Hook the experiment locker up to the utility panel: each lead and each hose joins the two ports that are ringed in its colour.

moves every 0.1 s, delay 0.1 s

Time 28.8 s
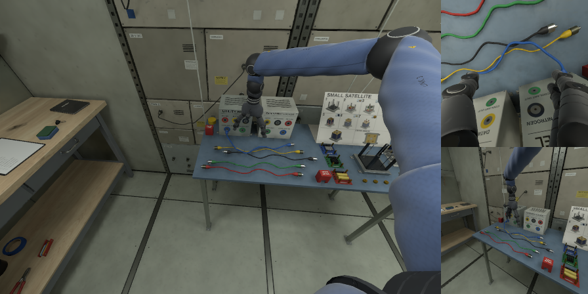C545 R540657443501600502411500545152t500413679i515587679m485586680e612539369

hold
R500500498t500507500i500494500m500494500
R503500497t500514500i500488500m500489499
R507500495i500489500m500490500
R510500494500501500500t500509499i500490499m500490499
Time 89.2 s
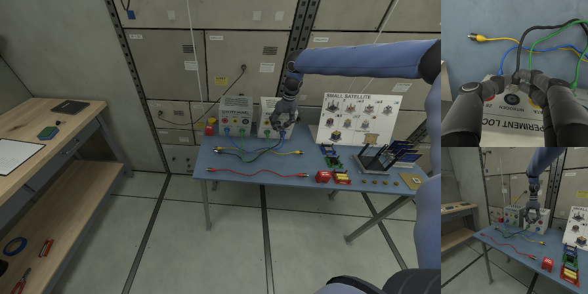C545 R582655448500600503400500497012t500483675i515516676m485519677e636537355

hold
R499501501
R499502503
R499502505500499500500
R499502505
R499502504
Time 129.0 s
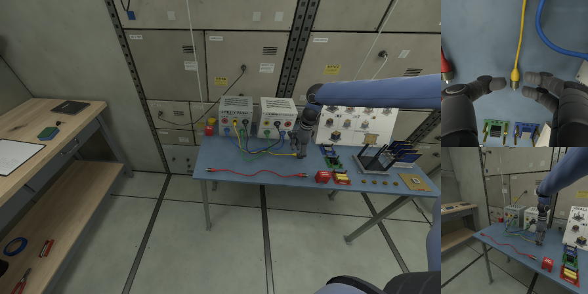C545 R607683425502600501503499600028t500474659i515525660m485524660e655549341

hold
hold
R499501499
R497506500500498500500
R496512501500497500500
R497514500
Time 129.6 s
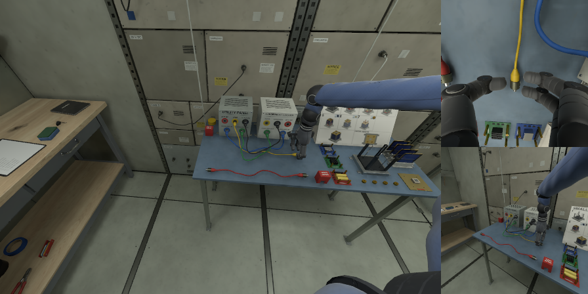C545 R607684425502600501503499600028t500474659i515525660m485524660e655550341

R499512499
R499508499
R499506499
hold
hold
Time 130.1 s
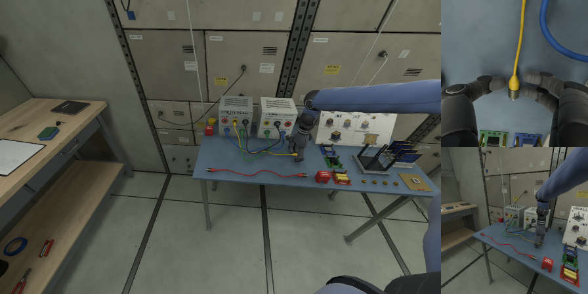C545 R606690426502600501502499600028t500474659i515525660m485524660e653553343

Rt500504500i500496500m500496500
Rt500511500i500489500m500489500
Rt500503498i500497499m500497499
Rt500505496i500496498m500495497
R499502499t500507495i500496497m500494496
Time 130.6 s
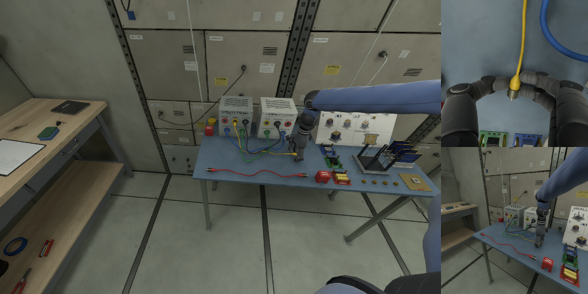C545 R606690426502600501502499600017t500479658i515518659m485520660e654553343

Re499498501
Rt500508497i500495498m500492497
R499501499i500495498
Rm500491497
Rt500508497i500494498
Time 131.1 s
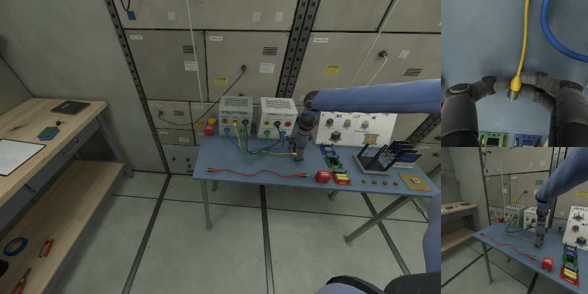C545 R606691426502600501502499600013t500482656i515516658m485519659e653552343

hold
hold
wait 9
R499495498
R499487498500498500500
R498478500499492500500
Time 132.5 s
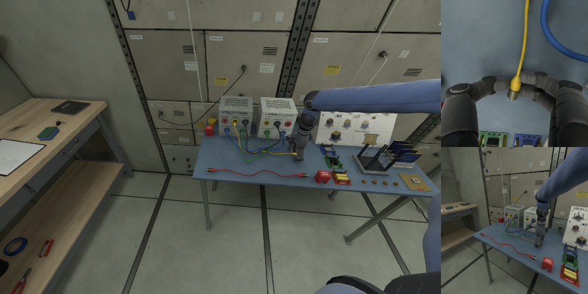C545 R606690426502600501502499600013t500482657i515516658m485519659e653552343

R497473500498486500500
R496472500497483500500
R496472500497482499500e495482503
R494472501497482499500e493482505
R492472502497482499500e492482505
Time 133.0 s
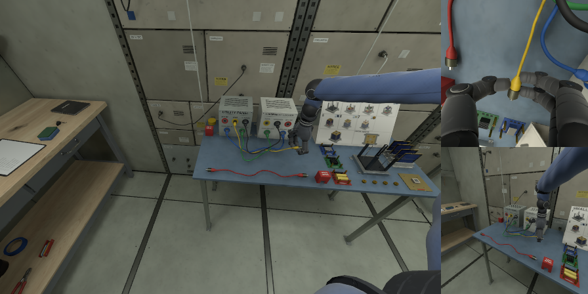C545 R605677426502600499477502597013t500482657i515516658m485519660e653545342

R490474503497482499500
R488475503497482499500
R485475505498482499500
R483478506498482499500
R481482508497482498500
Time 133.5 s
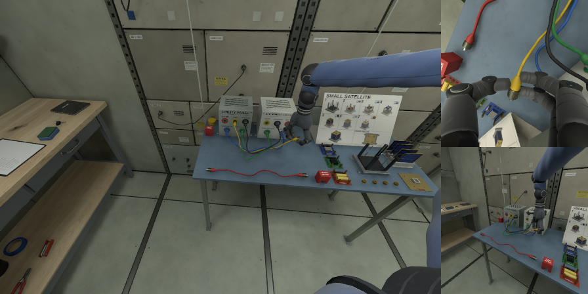C545 R600662428505600496446506584013t500482657i515516658m485519660e648536346

R478484509497482498500e475485517
R476487510498482498500
R476491511498482498500
R475496511498482498500
R474499512499482498500
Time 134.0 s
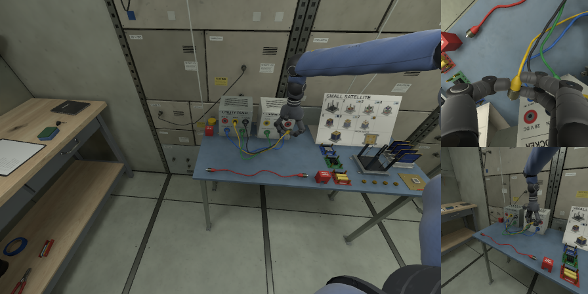C545 R589655433510599494421512560013t500482657i515516658m485519660e635529354

R475502513499483498500
R475504513499483497500
R476506513499482497500e470498516
R477507514499482498500e471497514
R479508516500482498500
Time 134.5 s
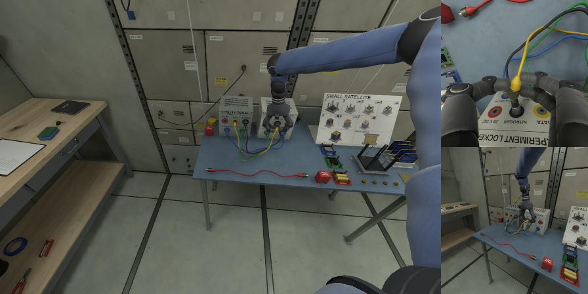C545 R575656440516599496406517531013t500482657i515516658m485519660e619527363

R482510516500482497500
R487508514500482497500
R493506510500483498500
R497503505500489499500
hold
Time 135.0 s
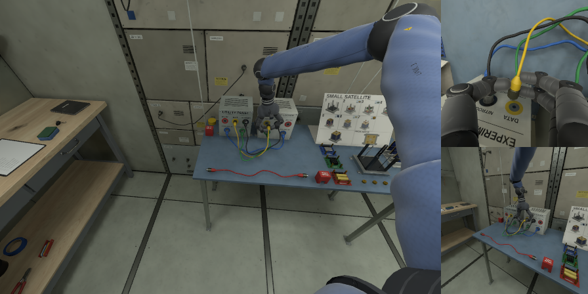C545 R568661448521598501402521498013t500482657i515516658m485519660e606528369

R499499499501500500500
hold
R499500500
R498501506
R497502511
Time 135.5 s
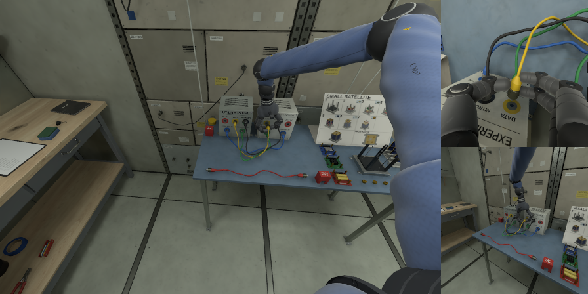C545 R568661449521598502402521495013t500482657i515516658m485519660e606528369

R498502510
R499502506
R500501504
R500500503
R500500503
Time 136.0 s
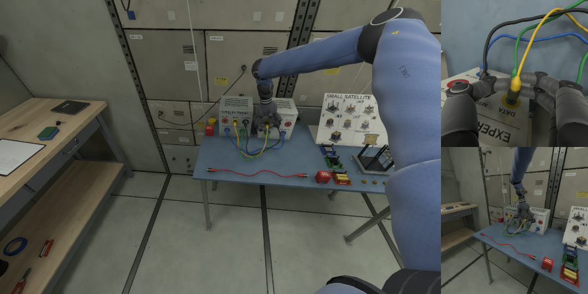C545 R567662454521598502402521495013t500482657i515516658m485519660e602530371

R499500503
hold
hold
hold
R500500502t500513494i500490496m500486494
R500500504t500515492i500488494m500485493
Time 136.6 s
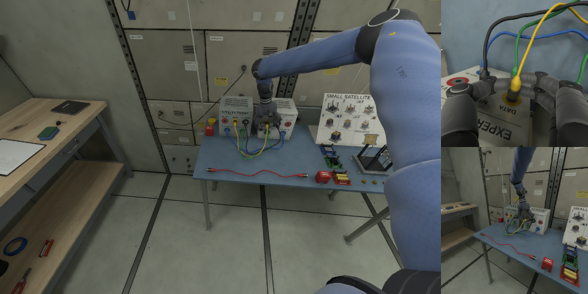C545 R567662455521598502402521495013t500482657i515516658m485519660e601530371

R499500505
R499499506t500515492m500484493
R500499507
R500500508
hold
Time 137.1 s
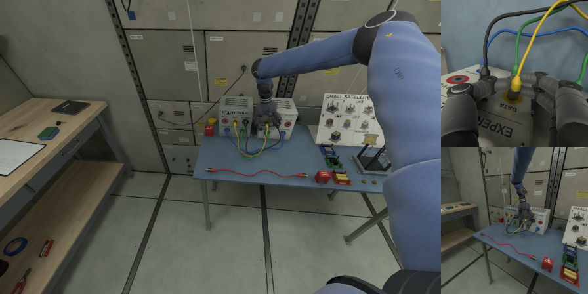C545 R568662458521598502402521495012t500483657i515516659m485519660e600531372

R499499504
R499499502
R499499500
R498499499e498497500
R498499497
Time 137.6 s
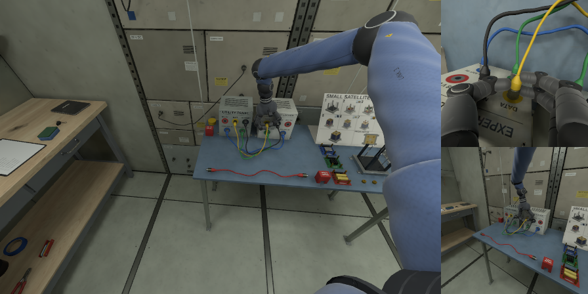C545 R568663458521598503402521495012t500483656i515516659m485519660e600531372

hold
hold
Ri500488494
R498498498t500510495i500492496m500489494
Rt500499500i500501500m500498498
Rt500492502i500508501m500505500
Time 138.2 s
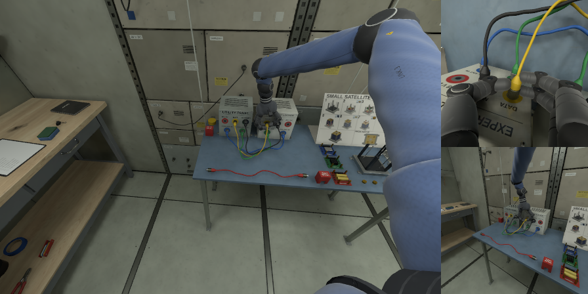C545 R568662457521598502402521495013t500483657i515516659m485519660e600530371

Rt500491502i500509501m500506500
Rt500492502m500506500
Rt500497500i500503500m500503500
hold
R500500498t500501500m500499500
R500500498t500501500
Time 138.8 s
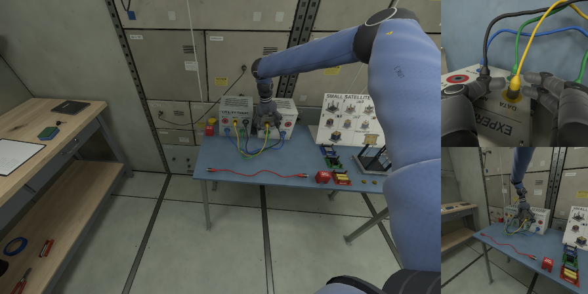C545 R567662457521598502402521495030t500473659i515525660m485525660e600530371

hold
hold
R499492497
R500484493500501500500
R502481486500508501500
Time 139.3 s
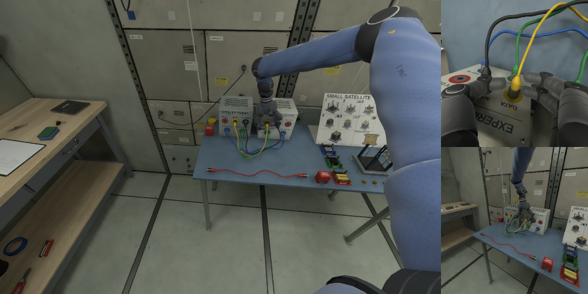C545 R568660456521598502402521495028t500474659i515525660m485524660e600529371

R505483478500514502500
R510487471500517502500
R514489466501518502500e537496483
R516492463501519503500e540496480
R518495462500518503500
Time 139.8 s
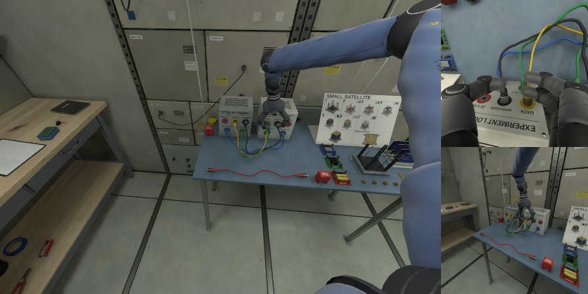C545 R573652442518598498404518522028t500474659i515525660m485524660e614525365

R518497462500518503500
R518499463500518502500
R519502463501518502500
R519504463501518502500e539507474
R519505463501518502500e537507473
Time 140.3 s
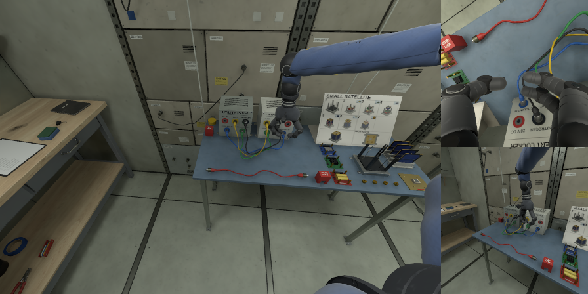C545 R583652423512599496416512553028t500474659i515525660m485524660e637526352

R518507464501518502500e536509472
R519510465501518502500
R519512466501518502500
R518516466501518502500
R517519467502518501500
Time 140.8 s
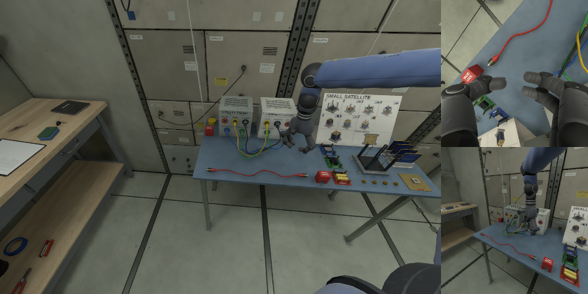C545 R594657405506600495439508579028t500474659i515525660m485524660e656531338

R516523470502517501500e526516473
R514526473502517501500
R512531477502518501500
R510534481502518501500
R506532488503518501500e513525485
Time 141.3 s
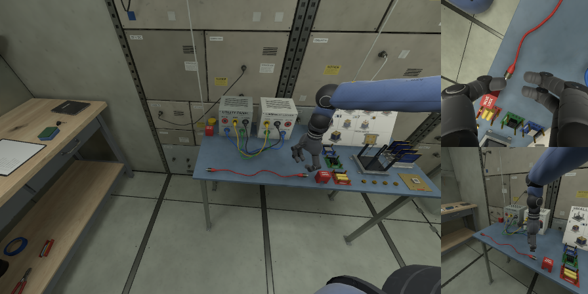C545 R602671391503600497468503595028t500474659i515525660m485524660e668541325

R503528493503517500500e510525489
R502522495503517500500e507517492
R500515498503516500500
R499508498502511500500
R499503498
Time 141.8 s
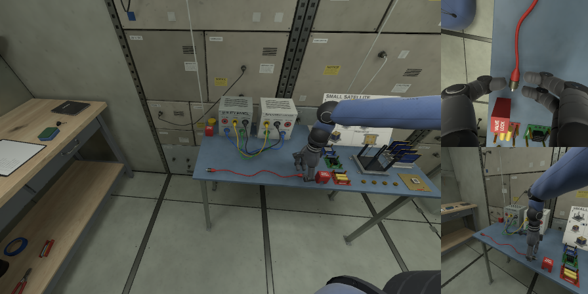C545 R604684389503600501499499600028t500474659i515525660m485524660e672550322

hold
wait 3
R498499500
hold
hold
hold
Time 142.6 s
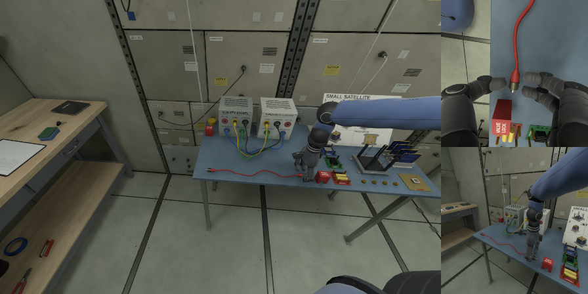C545 R603684389503600501500499600028t500474659i515525660m485524660e672551322

R499501499500502500500
R499503500500506500500
R499505500500508500500
R499506500500505500500
R499506499
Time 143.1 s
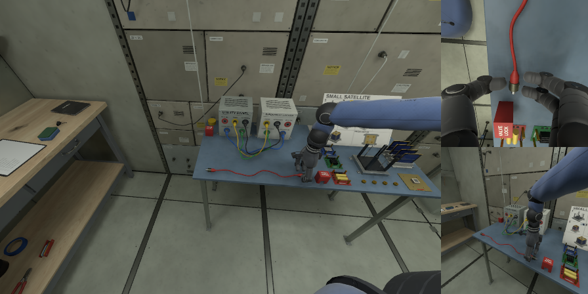C545 R603686389502600501509499600028t500474659i515525660m485524660e671552322

R499505499
R499505499
R499506499
R499506499
R499505499
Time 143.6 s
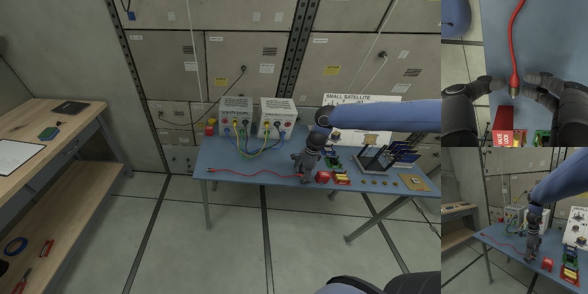C545 R603689389502600501509499600028t500474659i515525660m485524660e671553323

R499505499
R499504499e505510495
R499504499e506511494
R500504498
R499500499i500500501
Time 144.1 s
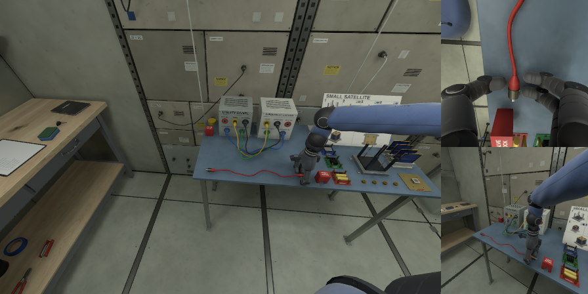C545 R603690390502600501509499600028t500474658i515525659m485524660e671556323

hold
R499500499i500499501
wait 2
Ri500500501
Rt500505500i500495501m500495500
R500501499t500508500i500492500m500493500
Rt500503499i500498499m500498499
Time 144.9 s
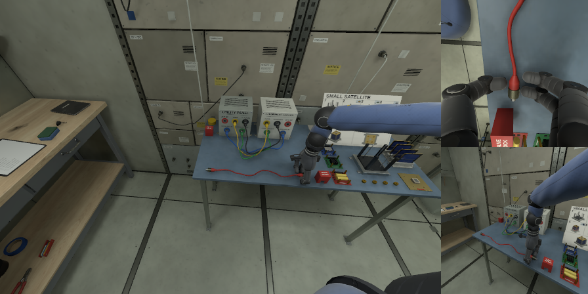C545 R603690389502600501509499600023t500477659i515522660m485522660e671556323

Rt500505497i500496498m500495498
Rt500508495i500494497m500493496
R499500499m500492496
Rt500508497i500494498m500492497
R499500499
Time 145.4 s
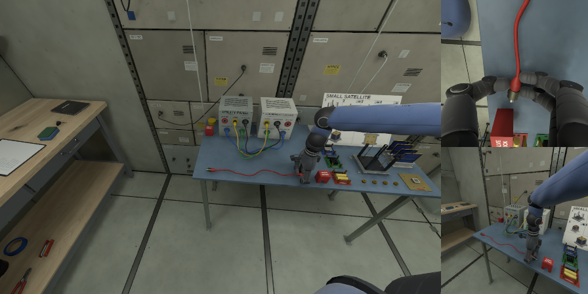C545 R603690389502600501509499600013t500482656i515517658m485519659e671556323

Rt500508497i500494498m500491497
R499501499
Rt500508496
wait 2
R499495500
R499488502501499500500
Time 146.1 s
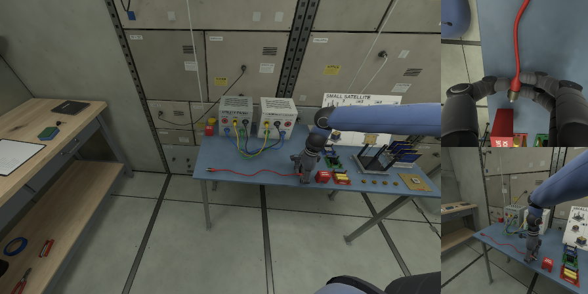C545 R603690389502600501509499600012t500482657i515516658m485518659e671556323

R498481506501493500500
R498478510502485499500
R498479515502481499500e500488500
R497481518502481500500
R497484519502481500500
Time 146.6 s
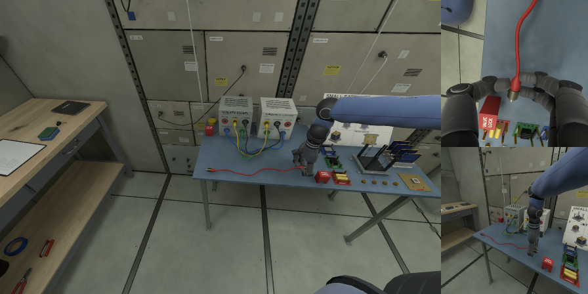C545 R603681395502600504487496599012t500482657i515516659m485518660e671553322

R497485520503481500500
R497485521503482500500
R497486521503482500500
R496487522502481500500
R497488523502481501500e496493504
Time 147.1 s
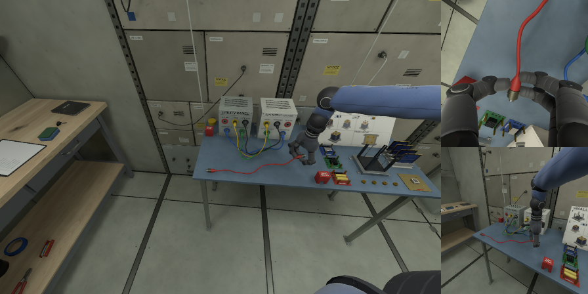C545 R601673407499600509453492588012t500482657i515516659m485518660e670550324

R497489523503481501500e497493503
R498489523503481501500e497494503
R497489523502481501500
R497491523502482501500
R496491524502482502500
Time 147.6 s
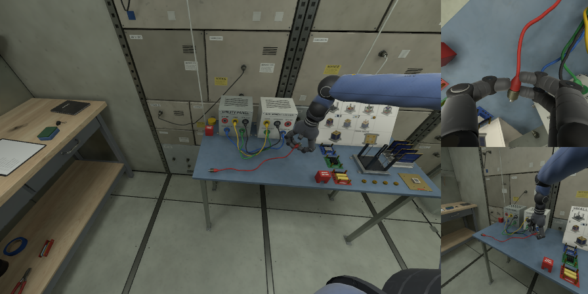C545 R600666420494599512426488566012t500482657i515516659m485518660e666545328

R497492524502481502500
R497492524502481502500
R497492524502481502500
R497493524502481502500e489494512
R497494524502482502500
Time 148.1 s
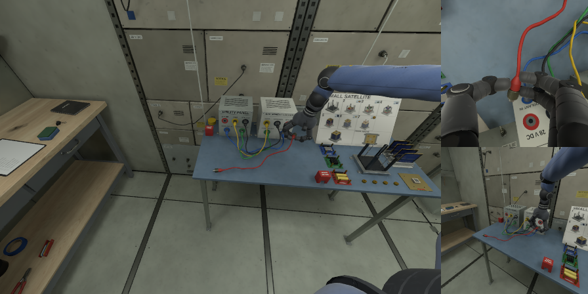C545 R598662434486598511408483535012t500482657i515516659m485518660e662543333

R498494524502482502500
R498496523501481502500
R499498519501481502500
R499500514501483502500
R500500507501489501500
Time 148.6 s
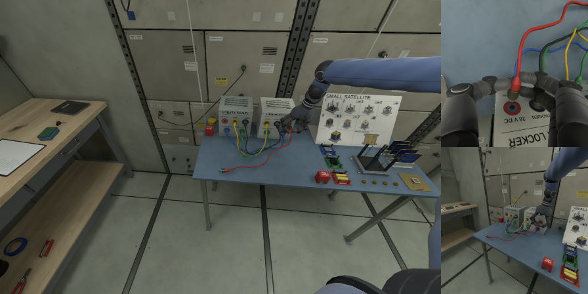C545 R597661446479598507402479501012t500482657i515516659m485518660e653541342

hold
hold
R499500498
hold
hold
hold
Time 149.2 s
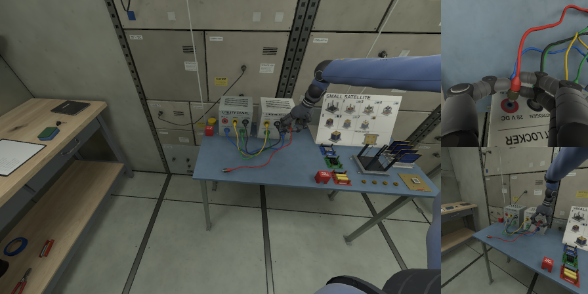C545 R597661447478597506403478494012t500482657i515516659m485518660e651541343

R500500498
hold
R499500498
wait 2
R499501506500499500500
R499503512e487501512
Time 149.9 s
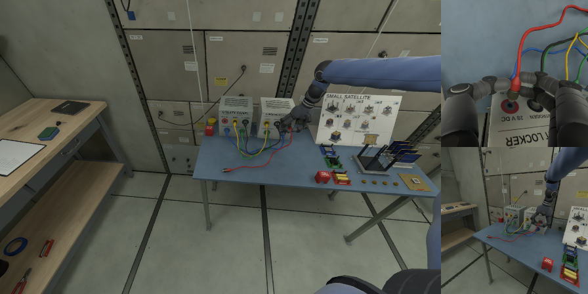C545 R597661447478597506403478494012t500482657i515516659m485518660e652542343

R499503511e488500511
R500502507
R501501504
R500500503
R499499503
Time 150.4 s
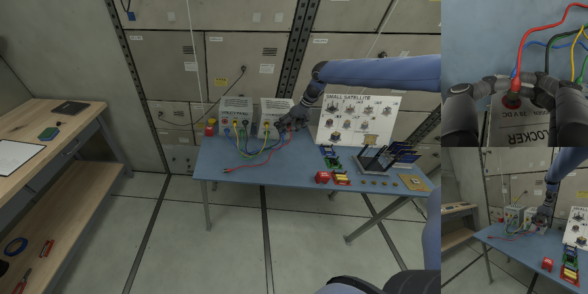C545 R597663452478597505403478494012t500482657i515516659m485518660e647542347

R499500503
hold
R499499501
hold
hold
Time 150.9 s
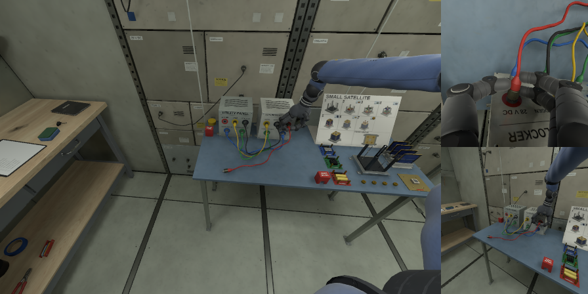C545 R597663453478597506403478494012t500483657i515516659m485519660e646543348

R499499502t500511495i500491496m500489495
R500499504t500515492i500488494m500485493
R500499505
R499499506t500515492i500487494m500484493
R499499508
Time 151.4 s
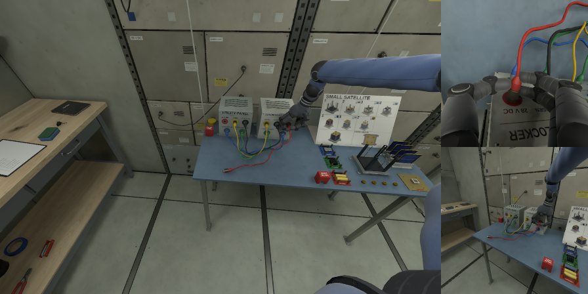C545 R597664454478597506403478494011t500483657i515516659m485519660e646543349

R500499508
R500499506
R499499505
R499500503
R499500501
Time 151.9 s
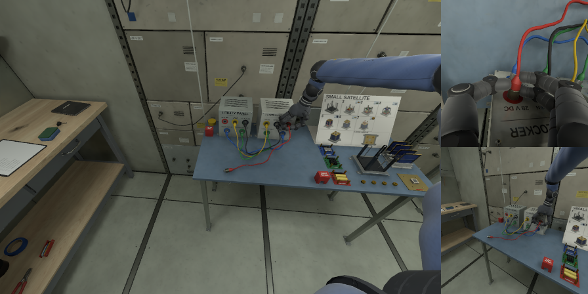C545 R598663456478597506403478494011t500483657i515516659m485519660e645543350

R499500499
R498500498
R498500498
hold
hold
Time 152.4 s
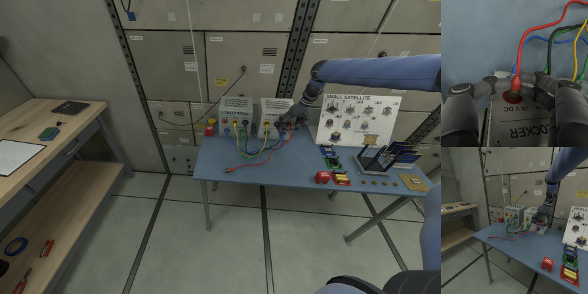C545 R597663455478597506403478494011t500483657i515516659m485518660e645543349

R498499498t500513492i500489494m500486493
Rt500505497i500497498m500494497
Rt500495501i500506500m500503499
Rt500491502i500509501m500506500
Rt500491502i500509501m500507500
Rt500494501i500505501m500505500
Rt500498500m500501500
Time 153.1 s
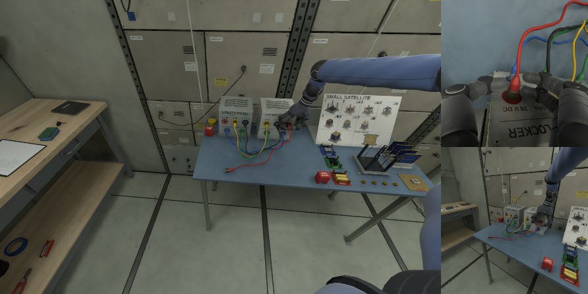C545 R597663454478597506403478494028t500474659i515524660m485524660e645543349

R500498499t500501500
R499490497t500501500
R498483494500498500500
R495478488500491499500
R489477483499484498500e497481499
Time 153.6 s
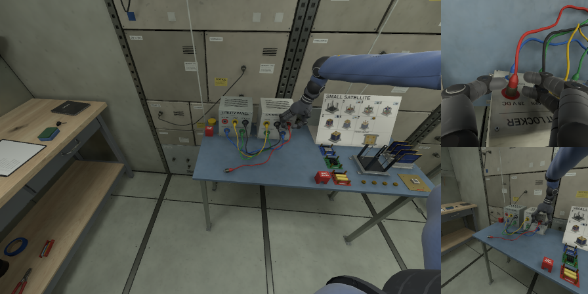C545 R597658453478597505403478491028t500474659i515525660m485524660e647541347

R481478477499481497500e496479499
R473481471500481497500e498482498
R466484467500481497500e499484497
R461488466500481497500e496487500
R458492465500480498500e494489502
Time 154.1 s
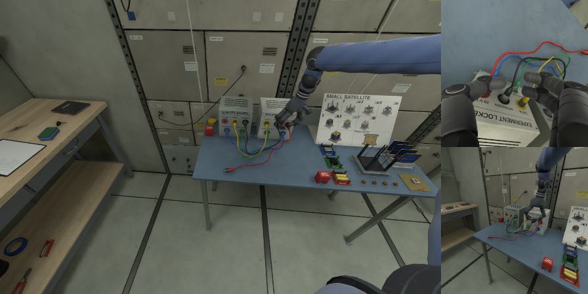C545 R585648439482598500410484458028t500474659i515525660m485524660e647530345

R458496466500480498500e492490504
R458499467500481498500e490491506
R457501467500481498500
R456503468500481498500
R456505469500481498500
